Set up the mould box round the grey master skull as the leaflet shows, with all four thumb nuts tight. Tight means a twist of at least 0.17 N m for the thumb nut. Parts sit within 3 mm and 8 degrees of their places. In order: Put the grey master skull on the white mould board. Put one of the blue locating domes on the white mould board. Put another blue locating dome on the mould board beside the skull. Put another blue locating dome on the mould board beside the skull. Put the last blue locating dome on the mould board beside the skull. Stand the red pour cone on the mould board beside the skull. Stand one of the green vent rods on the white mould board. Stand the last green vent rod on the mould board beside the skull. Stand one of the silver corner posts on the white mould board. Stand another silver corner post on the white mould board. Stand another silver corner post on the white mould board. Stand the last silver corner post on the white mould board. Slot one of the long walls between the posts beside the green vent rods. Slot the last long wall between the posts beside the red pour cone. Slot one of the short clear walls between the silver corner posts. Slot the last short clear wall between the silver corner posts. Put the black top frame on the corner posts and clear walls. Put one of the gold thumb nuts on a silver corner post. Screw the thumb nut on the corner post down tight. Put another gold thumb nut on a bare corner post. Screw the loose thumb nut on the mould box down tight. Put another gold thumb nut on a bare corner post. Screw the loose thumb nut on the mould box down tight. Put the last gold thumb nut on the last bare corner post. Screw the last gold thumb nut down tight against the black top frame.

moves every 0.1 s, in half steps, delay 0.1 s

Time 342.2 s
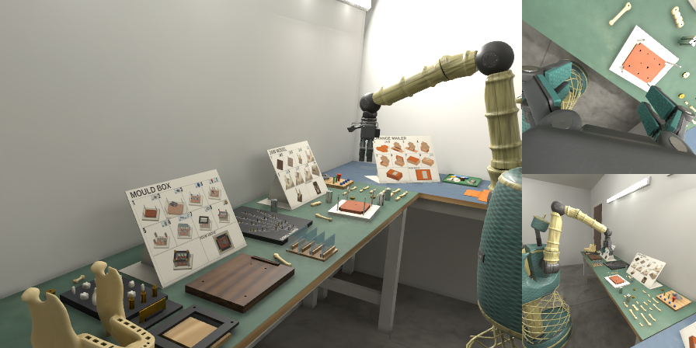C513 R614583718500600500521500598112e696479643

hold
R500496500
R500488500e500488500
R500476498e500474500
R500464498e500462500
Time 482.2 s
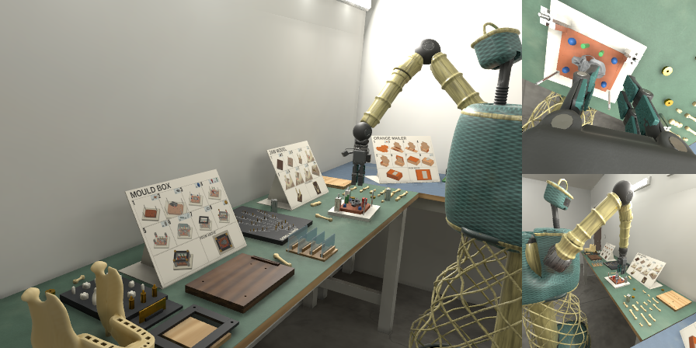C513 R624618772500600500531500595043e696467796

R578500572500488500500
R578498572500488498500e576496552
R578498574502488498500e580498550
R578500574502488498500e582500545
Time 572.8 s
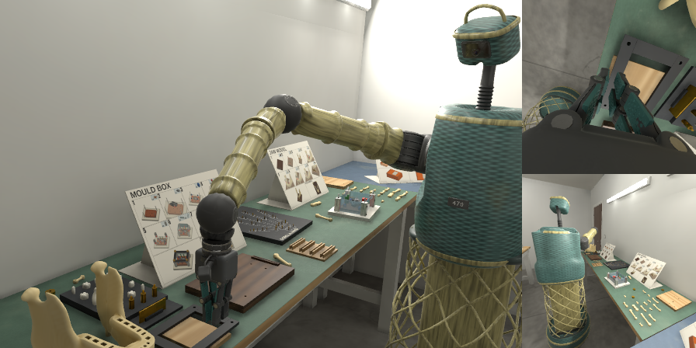C513 R481629480500600500414500551012e518527585

R498540526500502500500
R498540518
R500540510500502500500
R500532502
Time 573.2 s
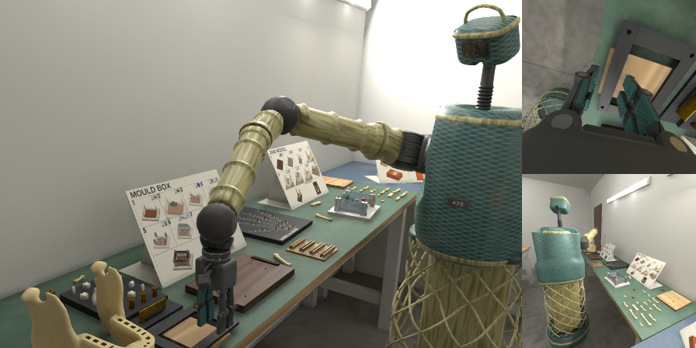C513 R481638485500600500415500553042e516530587

R500524500
R502518500e496516502
R502510500e496512502
hold
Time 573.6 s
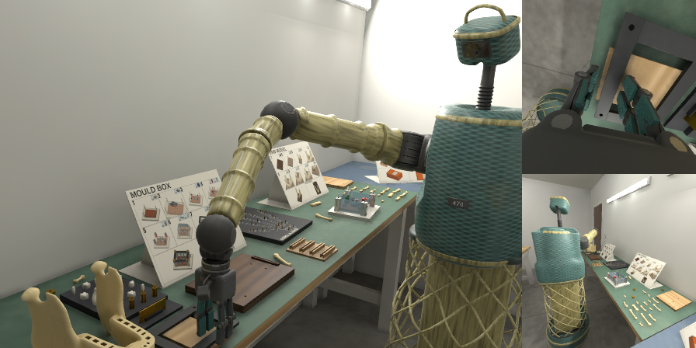C513 R481644485500600500415500553042e516533586

hold
hold
hold
R500500500500500502460
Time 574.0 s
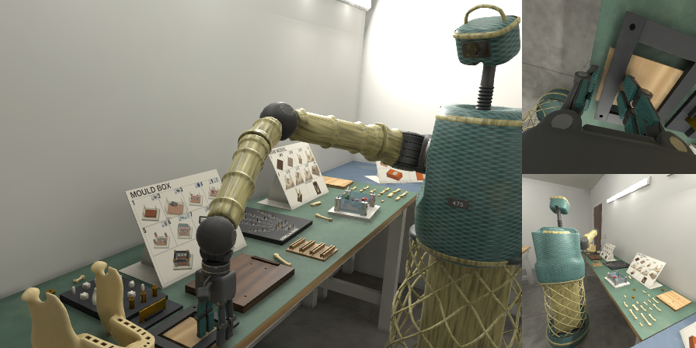C513 R481644485500600500415500553042e516533586

R500498500500500502460
R502498500500500500463
hold
R500498500
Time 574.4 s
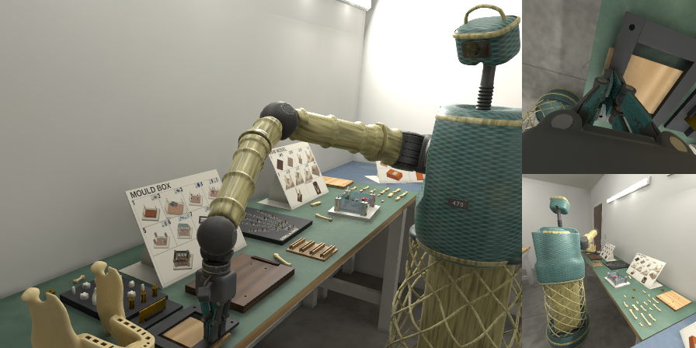C513 R481644485500600500415500553000e516533586

R500484500
R502468500
R502450500
R502438502
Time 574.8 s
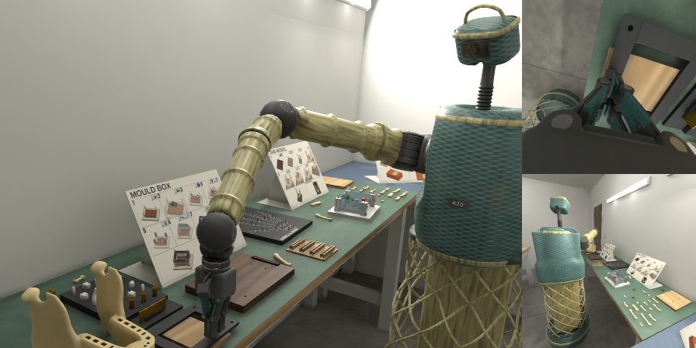C513 R481639485500600500415500553000e516529588

R510426508e500460526
R522422516
R546430534
R568448550
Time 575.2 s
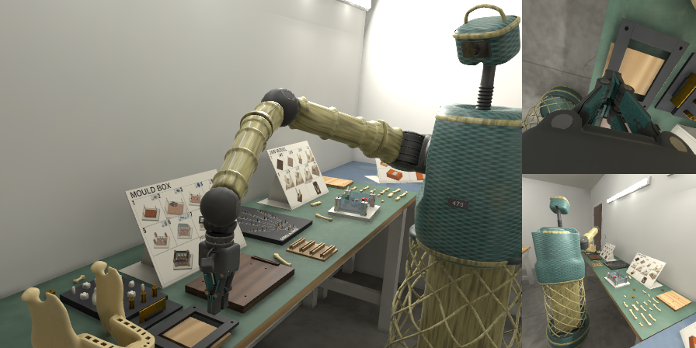C513 R483626487500600500415500553000e516522592

R580468560e498446566
R586482563e498456564
R584494563e500460558
R586498565e500464554
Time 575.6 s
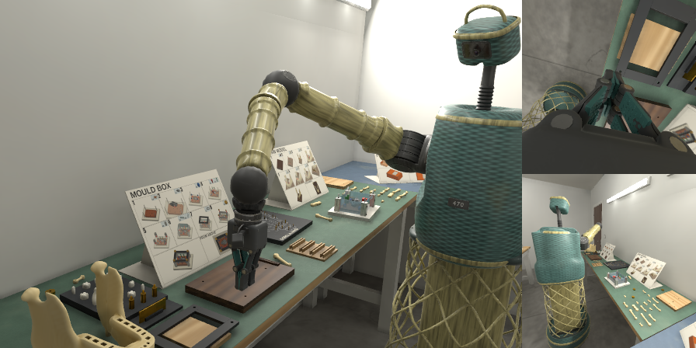C513 R501618500499600499415500553000e517507609

R588500565e502468550
R588500565e504470546
R586500563e506472542
R584500563e508474540
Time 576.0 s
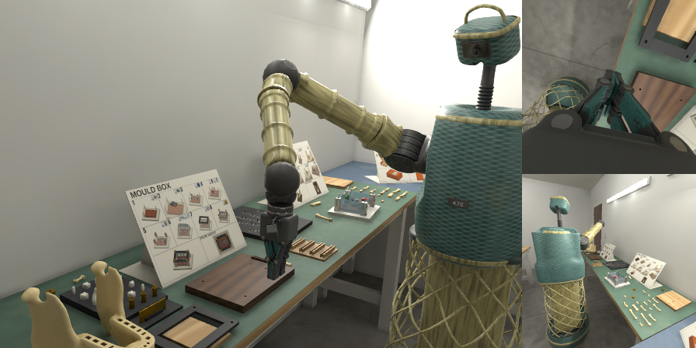C513 R520617514499600499415500553000e518499620

R586500563e508474538
R584500563e508476534
R578500558e508478528
R568502550502500500500e508482522
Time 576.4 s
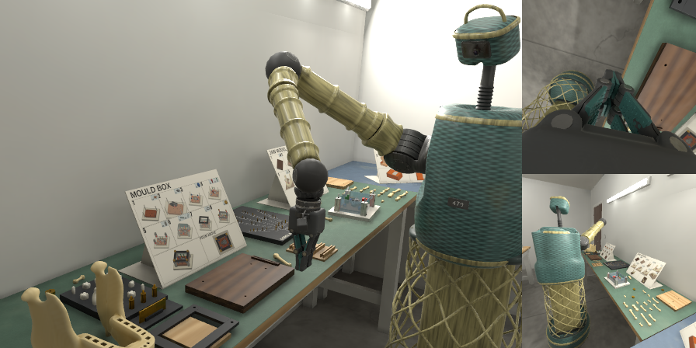C513 R539617528500600499415500553000e520494628

R556502542e508486516
R548502536e506488514
R536500528
R526500520
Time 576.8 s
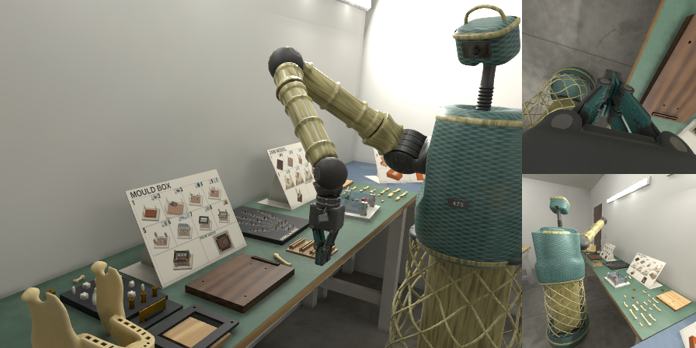C513 R549618536499600500415500553000e521491630

R514500508
R506500502
hold
hold
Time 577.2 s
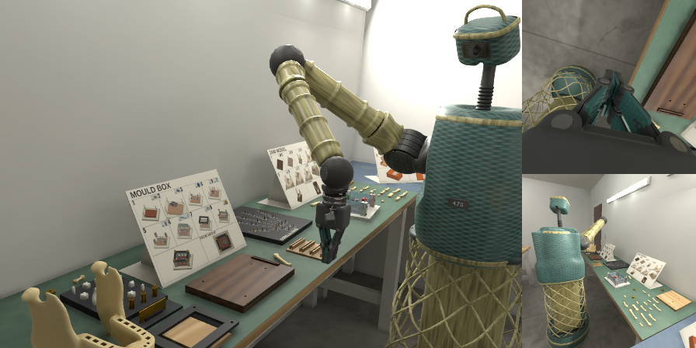C513 R553618539500600500415500553000e522490631

hold
B501500497
B501500491
B500500484
B500500477
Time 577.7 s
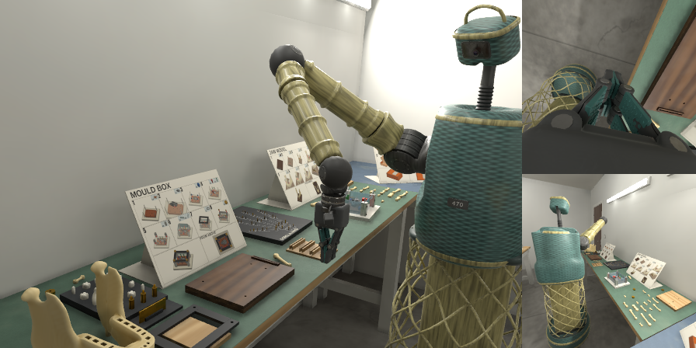C513 R552618540500600500416500554000e522490633

R500498502 B500500471
B500500465
R500500502 B500500459
B500500453
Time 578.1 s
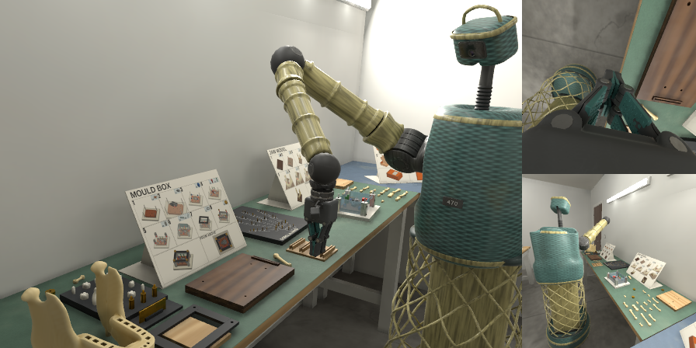C513 R544618554500600500422500562000e524490652

B500500448
B500500442
B500500438
B500500434
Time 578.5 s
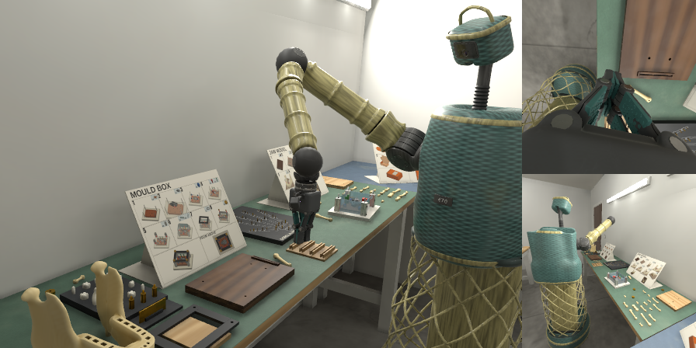C513 R536618575500600500431500573000e529490672

R500498500 B500500429
R500498502 B499500426
B499500424
B500500421
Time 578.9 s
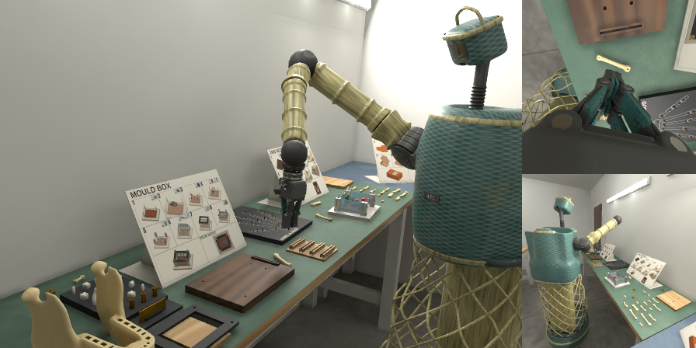C513 R529618608500600500448500586000e544490704

B500500418
B500500418
B500500416
B500500416
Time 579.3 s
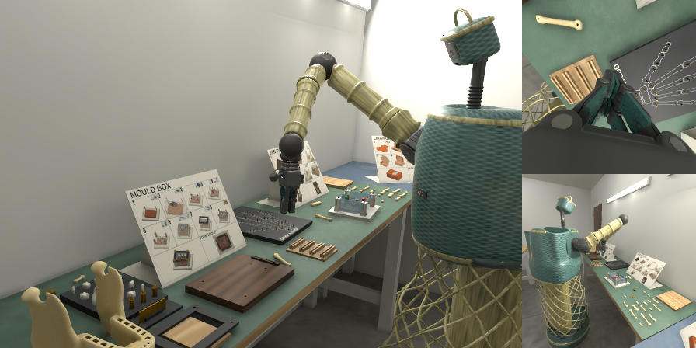C513 R531618647500600500471500596000e568490737

B500500415
B500500417
B500500418
B500500420
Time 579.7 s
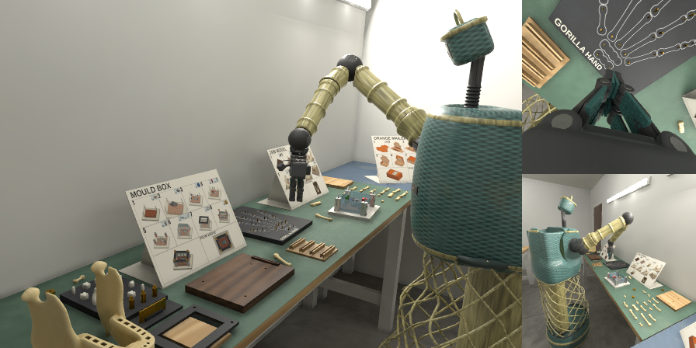C513 R542618686500600500496500600000e601490763

B500500421
B500500424
B500500427
B499500431
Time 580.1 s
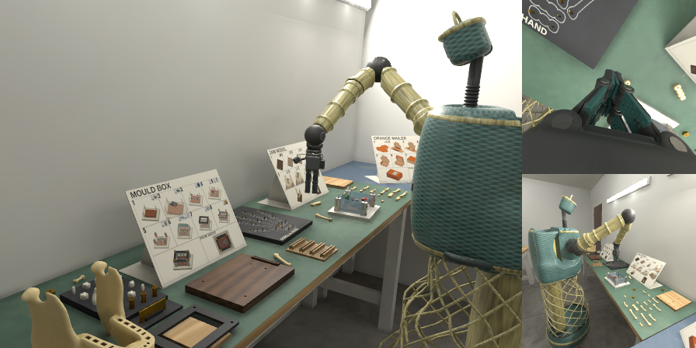C513 R562618718500600500520500598000e638490779

B499500435
B500500439
B500500444
R498500498 B500500450
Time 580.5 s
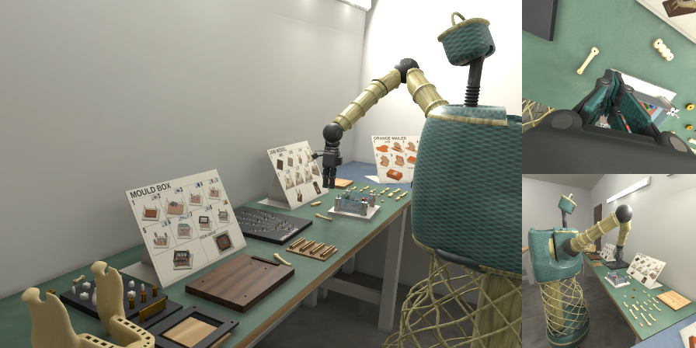C513 R586618743500600500541500591000e677490786

B500500455
B500500460
R498500498 B500500467
B500500473
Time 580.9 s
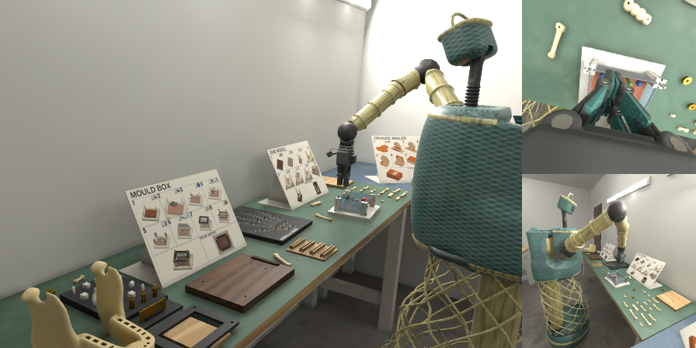C513 R603618755500600500553500585000e697490786

B500500480
B500500486
R498500498 B500500492
hold
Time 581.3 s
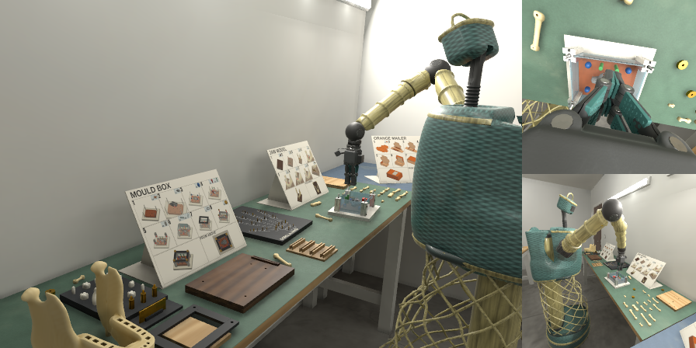C513 R610618759500600500558500582000e704490785

hold
R498498498
hold
hold
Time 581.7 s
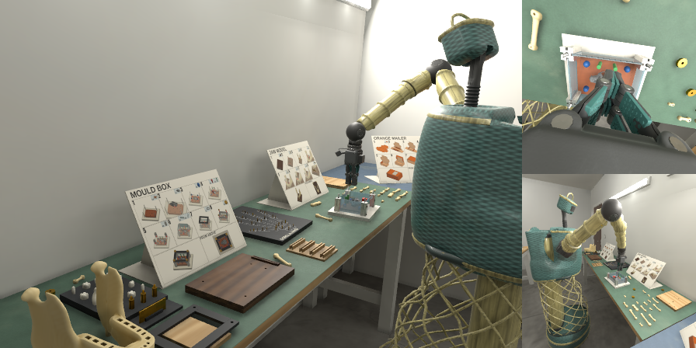C513 R610618759500600500558500581000e704490785

R500500500
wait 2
R502500498500510500500
R502500498500520500500
R502498496500530500500
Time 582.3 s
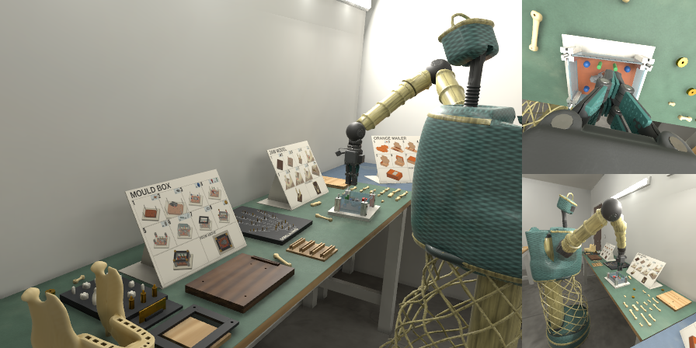C513 R611618759500600500562500578000e704489784

R502498496500536500500e496488492
R504500496500538500500
R504500498500538500500
R504500498500538500500e494486490
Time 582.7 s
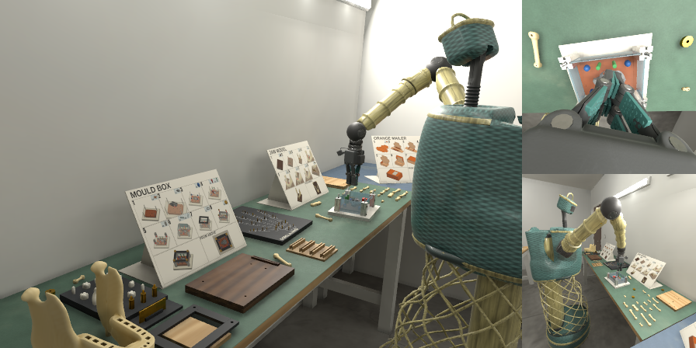C513 R611618758500600500579500562000e703487782

R502500496500538500500
R502500498500538500500
R504500498500538500500e494486488
R502500496500536500500
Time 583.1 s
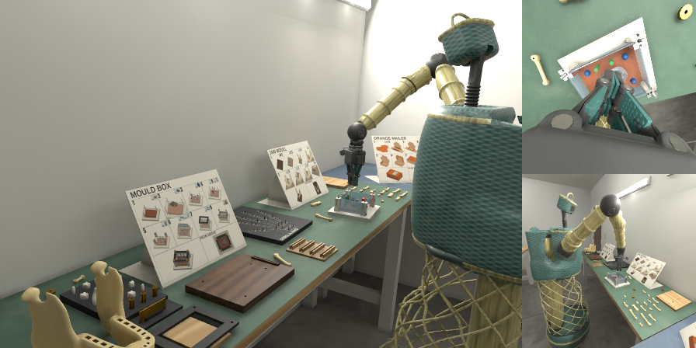C513 R612618758500600500593500537000e701483780

R504500498500538500500e492486488
R504500498500538500500
R502502496500538500500e488484486
R502502496502538500500
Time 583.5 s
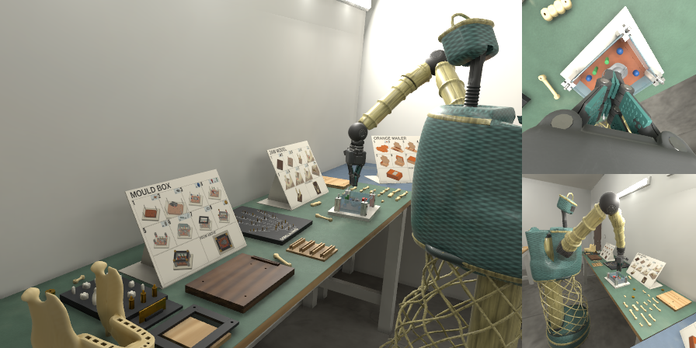C513 R613618758500600500600500505000e699479776

R504502498500538500500e488484486
R502500498500538500500
R502502498500536500500e488486486
R502502498500534500500
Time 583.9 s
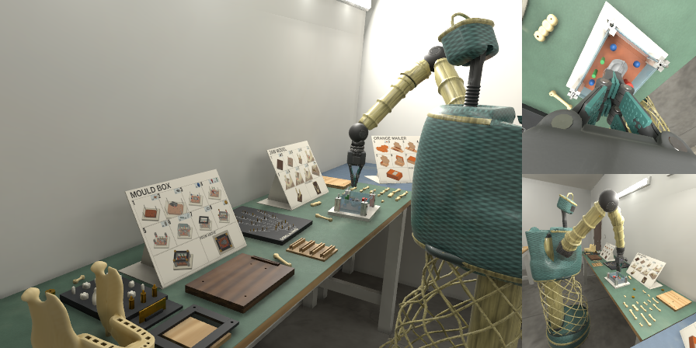C513 R613618757500600500598500479000e696476774

R502502498500530500500
R502504498500522500500e490492492
R502508498500514500500
R502512498
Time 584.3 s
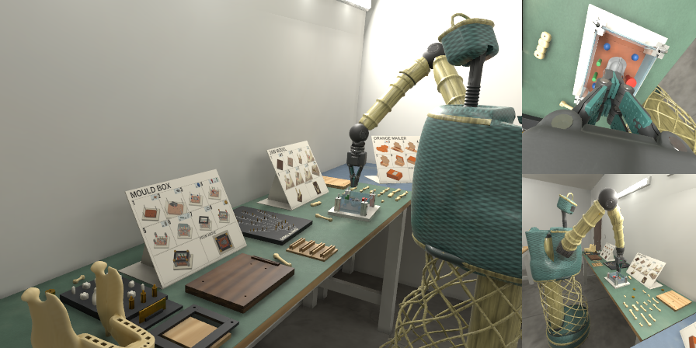C513 R614619757500600500591500458000e694473771

R502514498
R500508498
hold
R500500500
